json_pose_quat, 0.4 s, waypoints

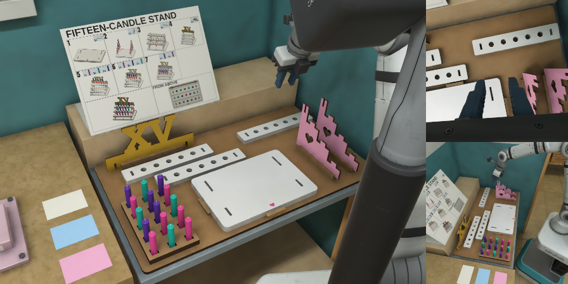R 632 52 1061, 33 10 -94, 30 -95 0, 30. Base. Camera -337 339 1609, 79 -7 -61, -8 -100 1
{"arm": {"position": [0.632, 0.052, 1.061], "rotation": [0.025, -0.973, -0.148, -0.174], "gripper": 0.030}, "base": [0.000, 0.000, 0.000]}

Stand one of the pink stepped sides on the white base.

{"arm": {"position": [0.597, -0.051, 0.941], "rotation": [0.000, -0.979, -0.206, -0.007]}}
